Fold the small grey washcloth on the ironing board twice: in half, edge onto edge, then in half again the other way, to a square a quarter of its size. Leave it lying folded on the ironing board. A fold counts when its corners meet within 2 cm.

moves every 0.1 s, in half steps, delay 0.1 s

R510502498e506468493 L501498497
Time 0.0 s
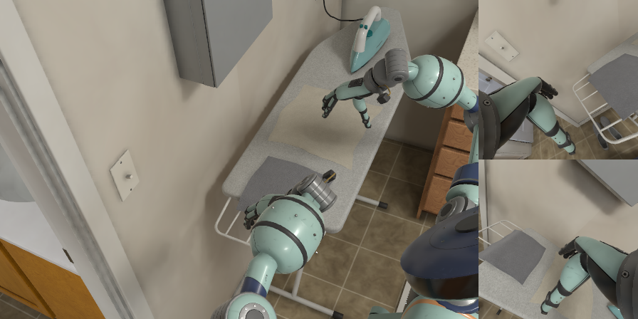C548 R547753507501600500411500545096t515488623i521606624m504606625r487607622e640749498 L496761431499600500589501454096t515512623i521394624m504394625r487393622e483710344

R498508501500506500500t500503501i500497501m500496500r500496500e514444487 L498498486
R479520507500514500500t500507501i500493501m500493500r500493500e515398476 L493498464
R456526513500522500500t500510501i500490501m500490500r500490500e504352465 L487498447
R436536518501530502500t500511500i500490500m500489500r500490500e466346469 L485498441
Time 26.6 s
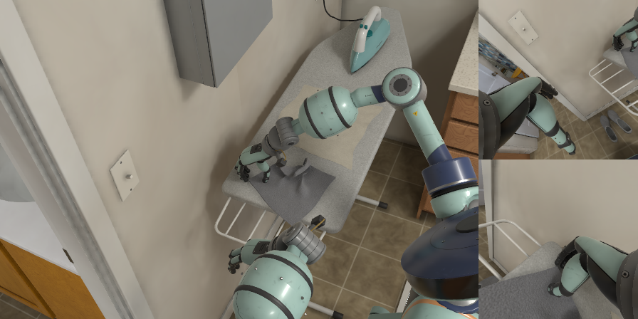C548 R483805503503600499403503525040t515518624i521573626m504573625r487573622e582719495 L487761401499600501589501454096t515512623i521394624m504394625r487393622e477713313

R508506499t500505500i500493500m500495500r500495500
Ri500493499m500495500r500495500
R508506499t500505500i500493499m500495500r500495500
Rt500505500i500494500m500495500r500495500
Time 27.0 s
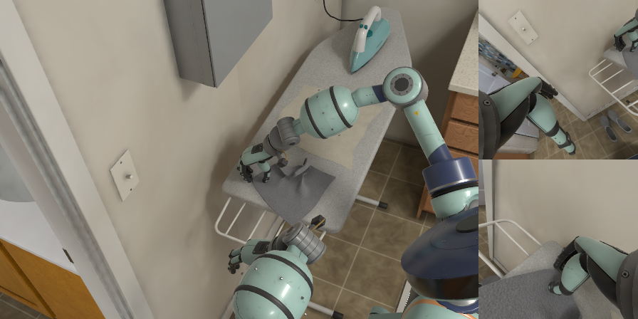C548 R484805503503600499403503525030t515520624i521564625m504567625r487567622e583719495 L487761401499600501589501454096t515512623i521394624m504394625r487393622e477713313

R508506499t500506500m500495500r500494500
Rt500506500i500496500m500495500r500494500
R508506499t500507500i500494500m500495500r500494500
Rt500504500i500494500m500495500r500494500
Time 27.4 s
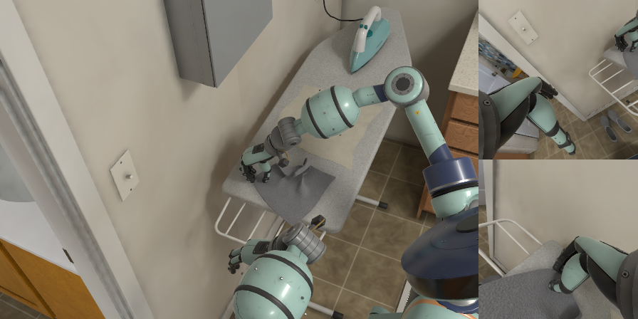C548 R485805503503600499403503525021t515524625i521559626m504561625r487560622e584719495 L487761401499600501589501454096t515512623i521394624m504394625r487393622e477713313

R507508497t500502500i500494500m500495500r500494500
Rt500501499i500493499m500495500r500494500
R508506499i500493499m500495500r500494500
Ri500494499m500495500r500494500
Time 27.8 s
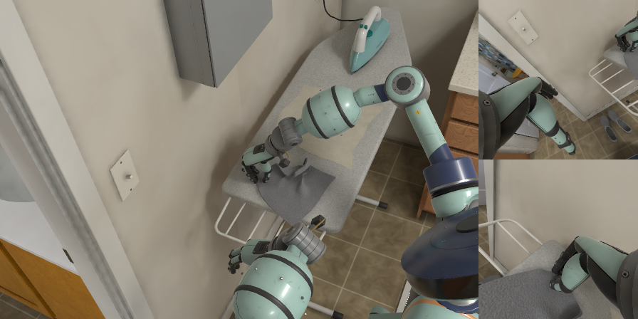C548 R485805503503600499403503525013t514525625i521551626m504555625r487553622e584718495 L487761402499600501589501454096t515512623i521394624m504394625r487393622e477713313

R508506499m500495500r500495500
R508506499m500495499
Rt500502500i500501500m500499499
Rt501514497i499494498m500497498
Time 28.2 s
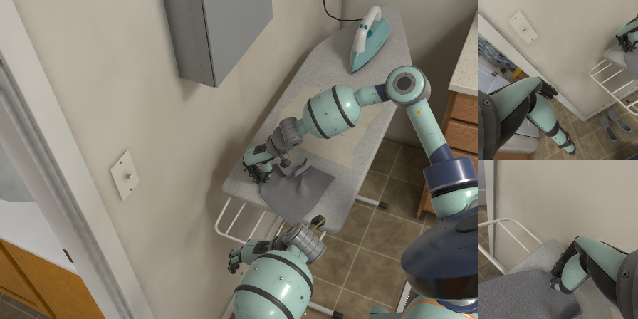C548 R486805503503600499403503525006t515527624i521547625m504549625r487547622e585718495 L487761402499600500589501454096t515512623i521394624m504394625r487393622e477713313

Rt503525493i498488495m500495497
Rt504533488i498483492m500492496
Rt504531487i498483491m501492496
Rt504531487i498482491m501492497
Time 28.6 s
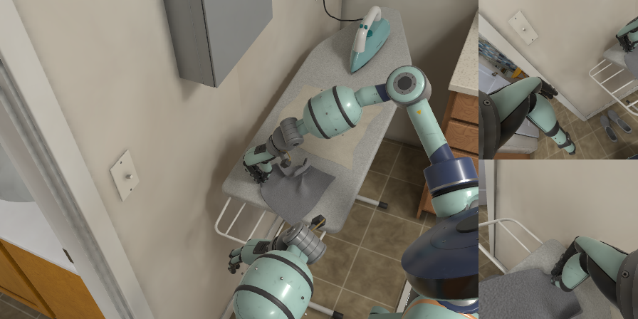C548 R486805503503600499403503525000t514533623i521546624m504545623r487547622e585718495 L487761402499600501589501454096t515512623i521394624m504394625r487393622e477713313

hold
hold
Rt504531487m500493497
R506496493500504500500
R511488486500514500500
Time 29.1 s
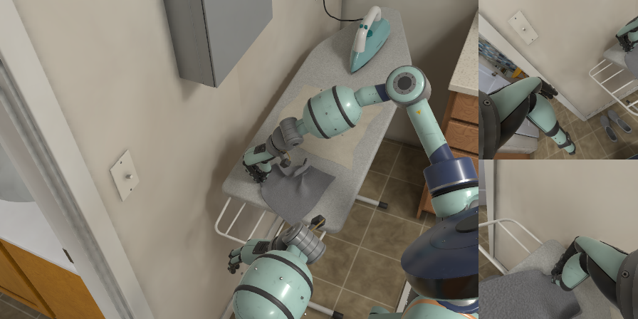C548 R486805503503600499403503525000t514534623i521546624m505544623r487547622e585718495 L487761402499600501589501454096t515512623i521394624m504394625r487393622e477713313

R517476475500524500500t504530486e487488490
R519462465503532501500t506524488i498487493e497496497
R520458462501536502500e494496496
R519466465501536502500e485490491
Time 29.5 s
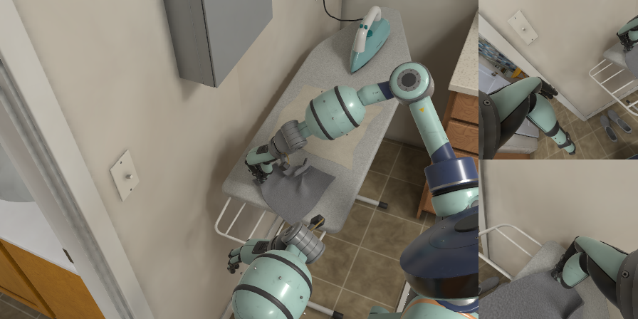C548 R488800498502600499408503540000t513542622i520542622m505544624r487547622e587714494 L486761402499600500589501454096t515512623i521394624m504394625r487393622e477713313

R513482479500522500500e477496493
R505494491e474504496
Ri498491494m500496496r500504500
Rt505522489i499491495m499497496
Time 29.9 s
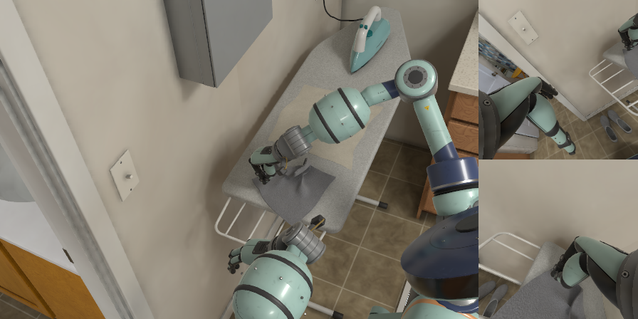C548 R490796494502600499416502554000t513543621i521542623m505545625r487547622e588712493 L486761402499600500589501454096t515512623i521394624m504394625r487393622e477713313

R504498498500498500500t504516492i500495497m499499497r500504500 L504498498
R502498504500492500500t502502498i501505501m498508501r500511501
R498498510500486500500t502480502i503525504m499524503r500522501
R495498518499480498500t500467503i502534504m497531503r500526500
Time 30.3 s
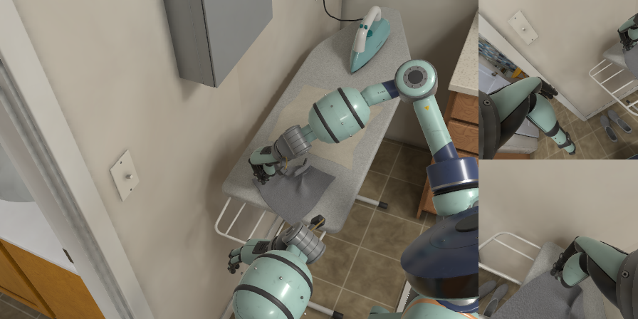C548 R490796494502600499415502552000t513546620i524545623m503549624r487553622e588713493 L487761402499600500589501454096t515512623i521394624m504394625r487393622e477713313

R493496523499474498500i500529502m500520501r501516499
R492496521499472498500t500483501i499516499m501513499r500509499
R495500518499472498500i498506498r500504499
R498500514499476498500i498502499
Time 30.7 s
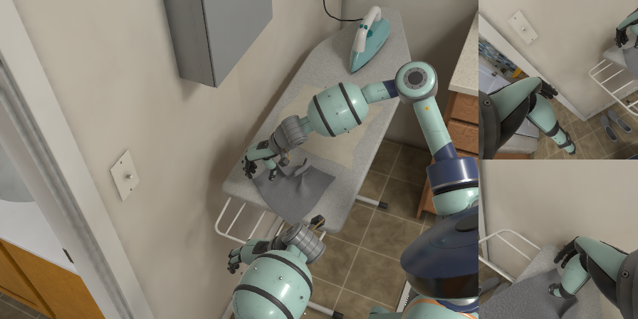C548 R488795499503600499407504536048t513515623i524579627m503577626r488577622e589716495 L486761402499600500589501454096t515512623i521394624m504394625r487393622e477713313

R499502512499480498500t501500501i499500500m501501500
R499504507500488500500
R501508506500494500500t501501501i499499500m501499500
R500510504i499499499
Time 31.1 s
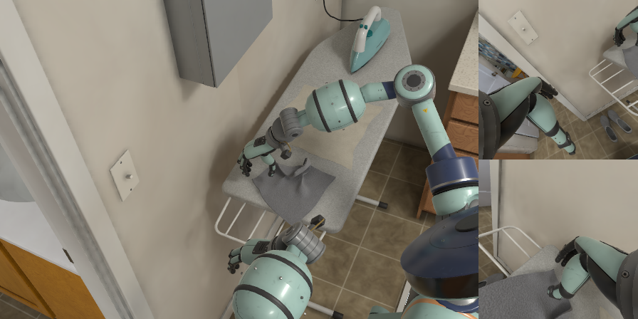C548 R487796502505600498403505523052t514513624i522580626m504580626r487580621e589720497 L486761402499600500589501454096t515512623i521394624m504394625r487393622e477713313

R501514502
R504516498
R504516498
R504514498
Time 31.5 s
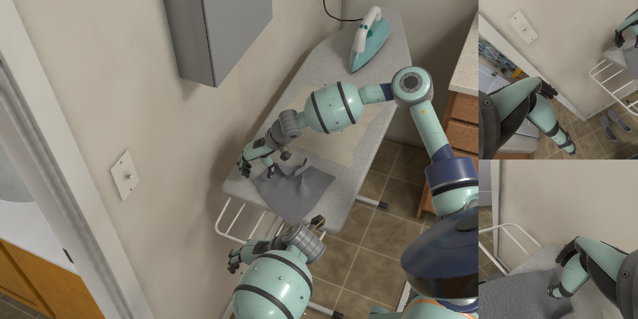C548 R486799502505600498402505522050t515514624i521579625m504580626r487580621e588722497 L486761402499600500589501454096t515512623i521394624m504394625r487393622e477713313

R504512498
R504508498
hold
hold
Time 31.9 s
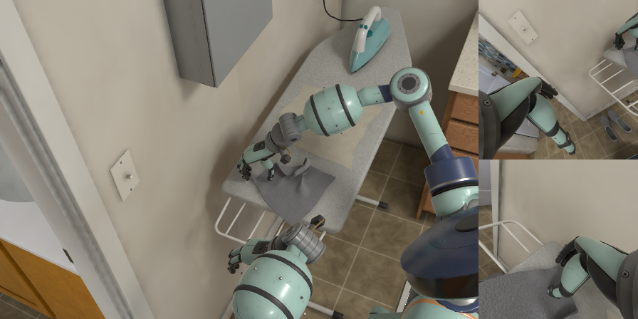C548 R486802503505600498403505522050t515514624i521579625m504580626r487580621e587723498 L486761402499600500589501454096t515512623i521394624m504394625r487393622e477713313

hold
hold
R505502496
R505504496
R504506498
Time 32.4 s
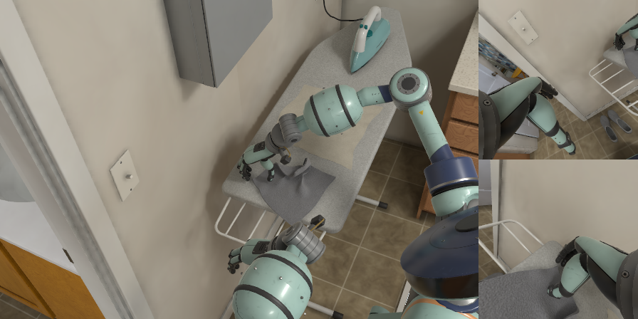C548 R486803502505600498402505522050t515514624i521579625m504580626r487580621e587723498 L486761402499600500589501454096t515512623i521394624m504394625r487393622e477713313

R504506498
R504506498
R505506498
R505506498
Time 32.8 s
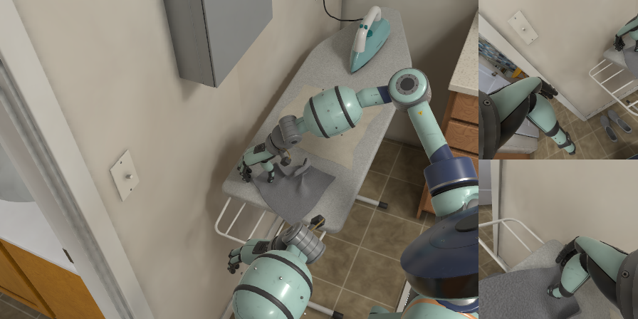C548 R486804502505600498402505522050t515514624i521579625m504580626r487580621e587723498 L486761402499600500589501454096t515512623i521394624m504394625r487393622e477713313

R504506498
R504508498
R505508498
Rt501501500
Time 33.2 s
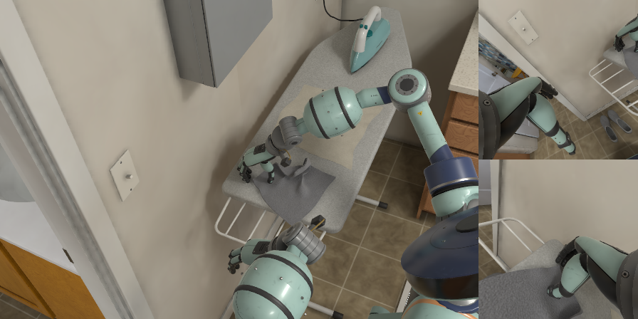C548 R486805502504600499402504522051t515514624i521579625m504579625r487580621e587723498 L487761401499600501589501454096t515512623i521394624m504394625r487393622e477713313

R505508498
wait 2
Rt501503500i500498500m500498500r500498500
R507508497t501505500i500495500m500495500r500495500
R510508498
R512508497t501505500i500495500m500495500r500495500
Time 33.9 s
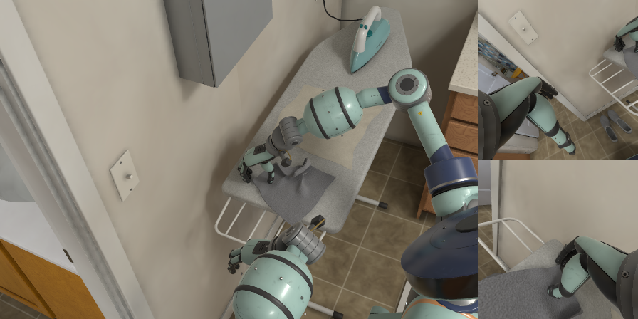C548 R486805502504600499402504522049t514514624i521578625m504578625r487578621e587723498 L487761402499600500589501454096t515512623i521394624m504394625r487393622e477713313

R510506498t501505500i500496500m500495500r500495500
R510506498t501505500i500496500m500495500r500495500
R510506498t501505500i500496500m500495500r500495500
R510506498t501505500i500496500m500495500r500495500
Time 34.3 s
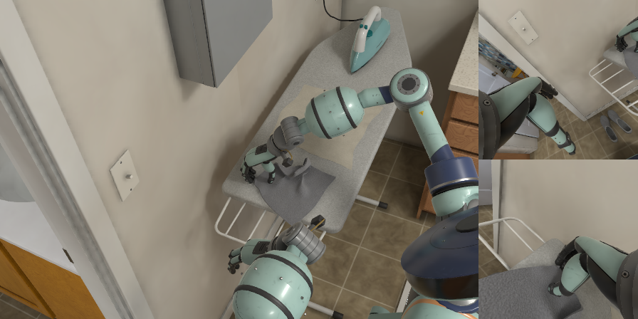C548 R487805502504600498402504522040t514518624i521575625m504571625r487571621e588723498 L487761402499600500589501454096t515512623i521394624m504394625r487393622e477713313

R510506498t501505500i500495500m500495500r500495500
R510506498t501505500m500495500r500495500
R510508498t500505500i500495500m500495500r500495500
R509506496t500505500i500495500m500495500r500495500
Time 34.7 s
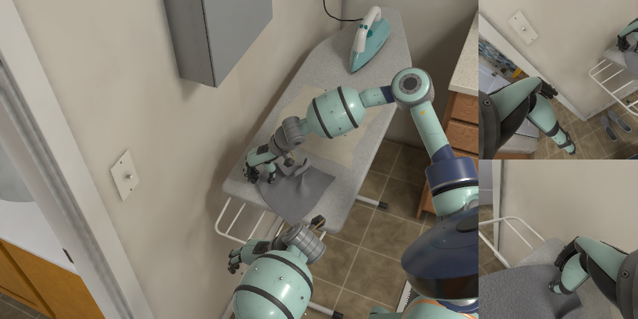C548 R488805502504600498402505522030t515522625i521570625m504565625r487564621e589723498 L487761401499600500589501454096t515512623i521394624m504394625r487393622e477713313

R509506496t500506500m500495500r500495500
R510506498t501506500i500495500m500495500r500495500
Rt501506500i500495500m500495500r500495500
R508508499t501506500i500495500m500495500r500495500
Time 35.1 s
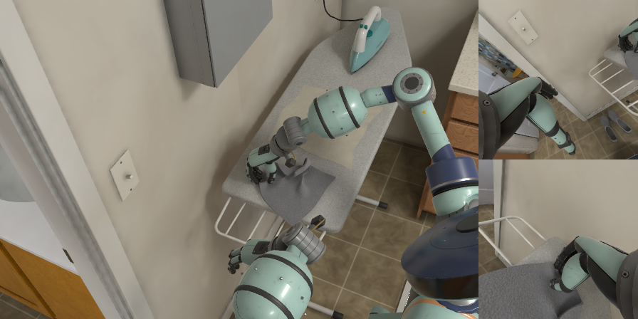C548 R489805502505600498402505522020t514527625i521564625m504559625r487558622e590723498 L487761401499600501589501454096t515512623i521394624m504394625r487393622e477713313

R508506499t501507500i500495500m500495500r500495500
R508506499t501507500i500495500m500495500r500495500
R508506499t501508500i500495500m500494500r500495500
Rt501503499i500495500m500494500r500495500
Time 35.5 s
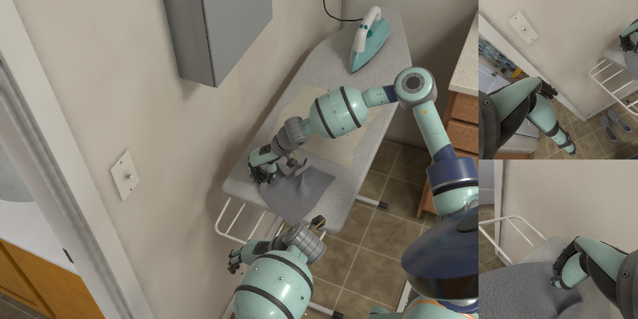C548 R490805501505600498402505522010t514531625i521559626m504553626r487552622e590723498 L487761401499600501589501454096t515512623i521394624m504394625r487393622e477713313

Ri500494500m500494499r500495500
Ri500494500
Ri500493499
Ri500492498
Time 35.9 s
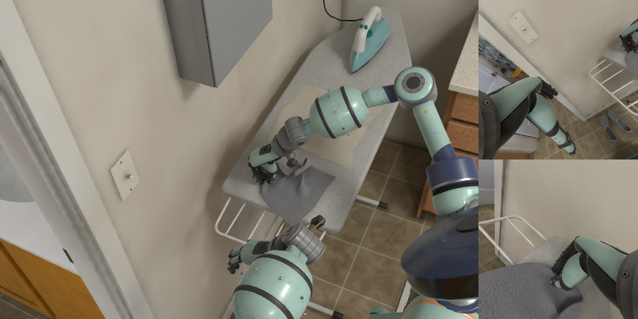C548 R490805501505600498402505522006t514531625i521555626m504549626r487547622e591723498 L486761402499600500589501454096t515512623i521394624m504394625r487393622e477713313

Rt501513497i499493497m500496498
Rt503525492i498487494m501492496
Rt505535485i498482491m501489494
Rt505535484i498481491m501488493
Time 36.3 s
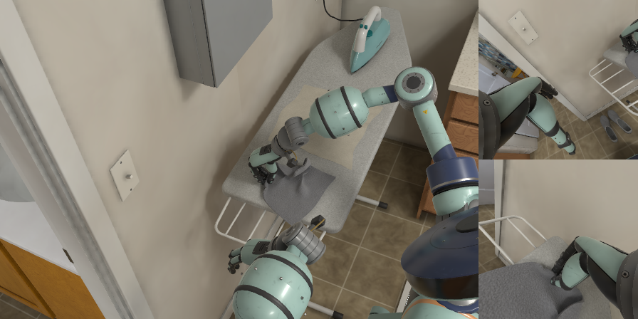C548 R490805501505600498402505522003t514532625i521551625m504549627r487547622e591723498 L487761401499600501589501454096t515512623i521394624m504394625r487393622e477713313

hold
Rt505534485
hold
R503500497 L502500499
R503494492500506500500
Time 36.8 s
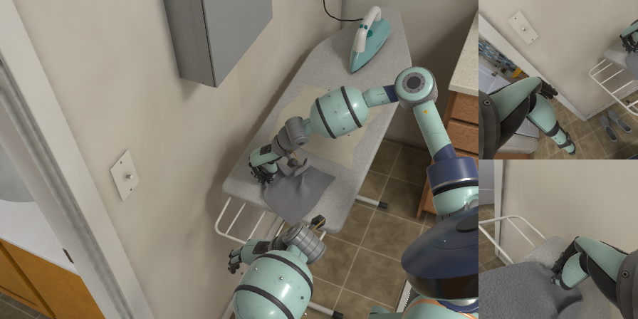C548 R490805501505600498403505522001t515533624i522551626m507549626r487547622e591723498 L487761402499600500589501454096t515512623i521394624m504394625r487393622e477713313

R507486486503514501500
R511474480503522501500
R510464474501528502500
R511466471501532502500
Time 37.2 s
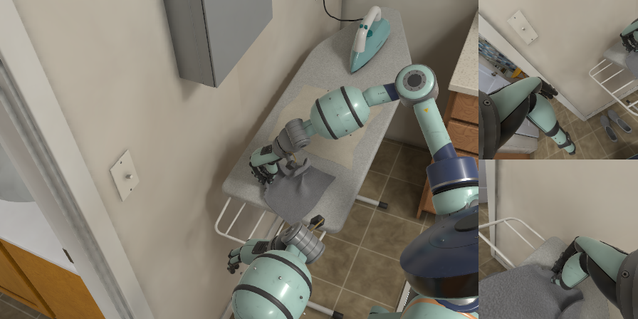C548 R491802499504600499405504531001t515534624i522550625m507550627r487547622e591719497 L486761402499600500589501454096t515512623i521394624m504394625r487393622e477713313

R512470473501532502500
R513476475502534499500t505534485
R513478475502536499500e466484482
R515482474501538502500e468500492
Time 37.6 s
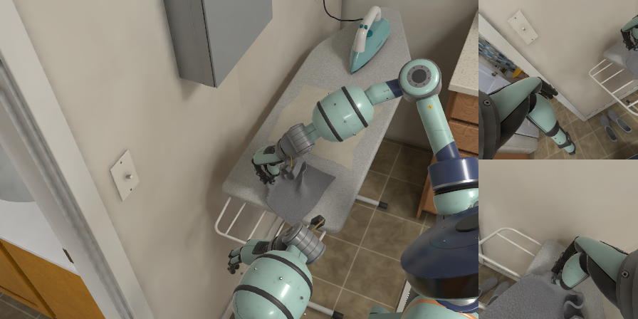C548 R493796494503600499415503552001t514534624i521550625m507550627r487547622e590712493 L486761402499600500589501454096t515512623i521394624m504394625r487393622e477713313

R516486473501538502500e469510499
R517492475501536502500e464512498
R517498475500536500500e457506493
R518502477500538500500e453500488
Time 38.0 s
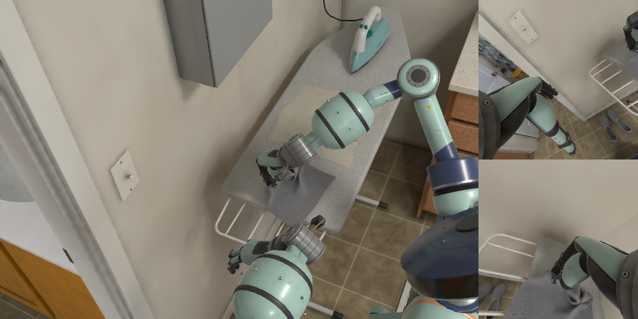C548 R496793489502600499432502573001t513534624i521550625m507551627r487547622e588711492 L487761402499600500589501454096t515512623i521394624m504394625r487393622e477713313

R518504477503538501500e451504489
R519508478503536501500e454516494
R520512480500536500500e454518494
R520518482500534500500
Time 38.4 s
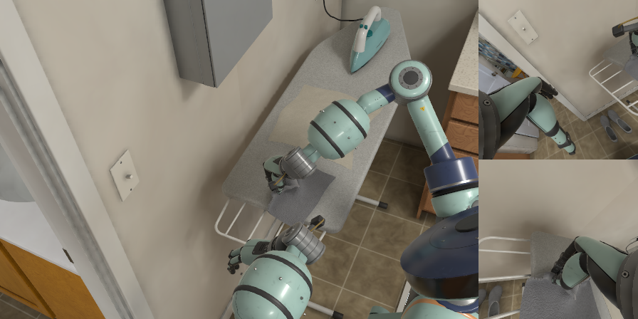C548 R499794484501600500455500589001t513534624i521549625m507551627r487547622e583711491 L486761401499600500589501454096t515512623i521394624m504394625r487393622e477713313

R520524482501532502500
R518524486501526502500
R515518489500520500500
R511510495502512499500
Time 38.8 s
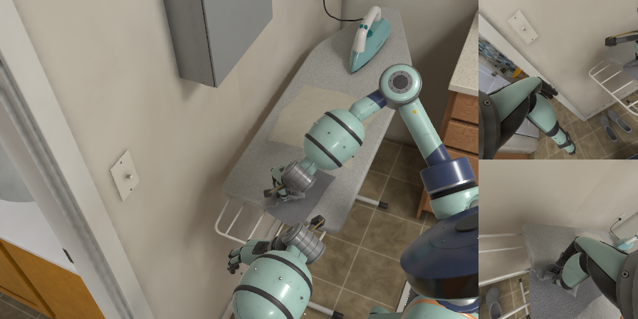C548 R502798481500600500474500597001t512534624i521549625m508551627r487547622e577712489 L486761402499600500589501454096t515512623i521394624m504394625r487393622e477713313

hold
hold
hold
hold
hold
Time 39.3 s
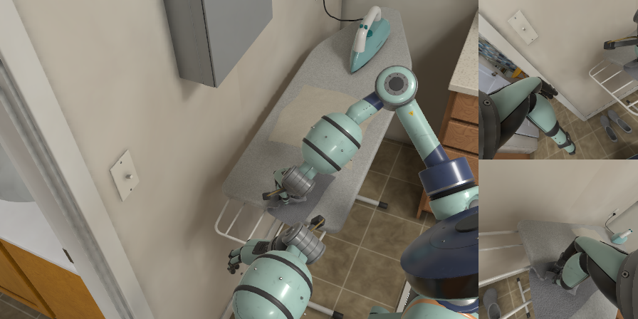C548 R503800480500600501482499598001t512534624i521549625m508551627r487547622e575712488 L486761402499600500589501454096t515512623i521394624m504394625r487393622e477713313

R501498497
hold
R502500499
hold
hold
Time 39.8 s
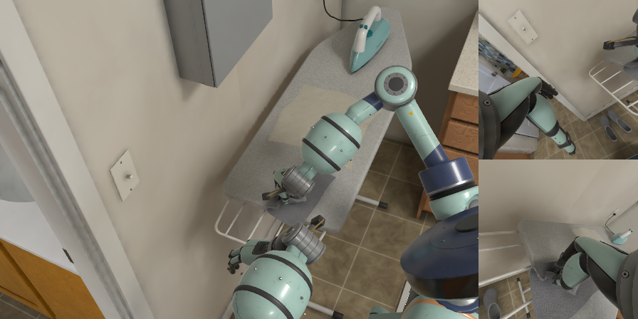C548 R503800480500600501481499598001t512534624i521549625m508551627r487547622e575712488 L486761402499600500589501454096t515512623i521394624m504394625r487393622e477713313

hold
R504498494t506531487i498484493m497487493r500502500e485516505
R506498489t504513496i499501500m497501498r500509501e485522507
R508498483t503484501i500528502m498527500r497534502e485522507
R510500483t504467500i500538501m501541500r500539501e485520505
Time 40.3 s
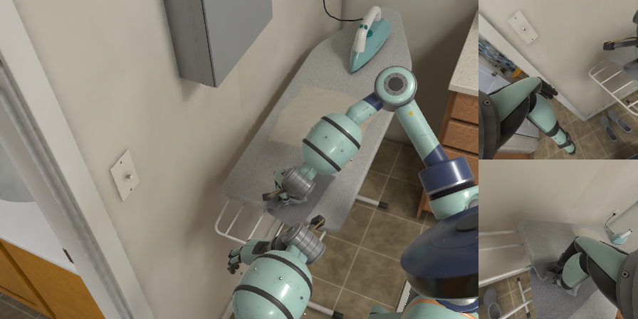C548 R503800480500600501481499598001t511534624i521549625m504551627r487548622e575714489 L486761402499600500589501454096t515512623i521394624m504394625r487393622e477713313

R509496481498500501500t503463500i500539499m501534499r500533498
R511496480t501477499i500522498m500515498r502516497
R514492472t500493499i500508498m500506498r501507498
R516488462
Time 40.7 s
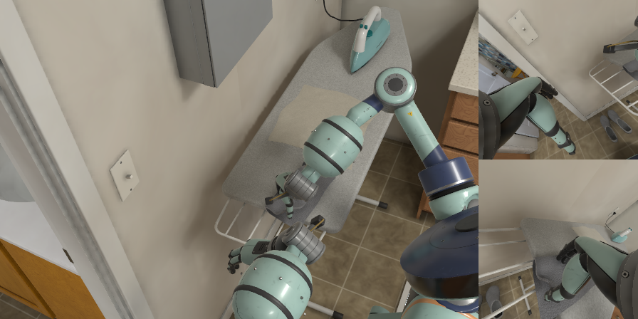C548 R505800476500600500481500598070t515504625i521589626m504589626r486588623e575715490 L486761402499600500589501454096t515512623i521394624m504394625r487393622e477713313

R518486452t500501500
R519484450
R520470452
R518454461
